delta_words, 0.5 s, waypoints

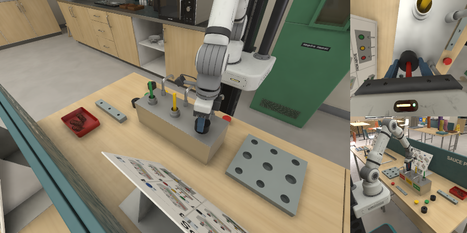R 88 397 376, 0 100 0, 35 0 93, 52. Base. Camera 556, -1 70 72, 100 2 0

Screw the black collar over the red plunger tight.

R right 1 cw 4 open 16
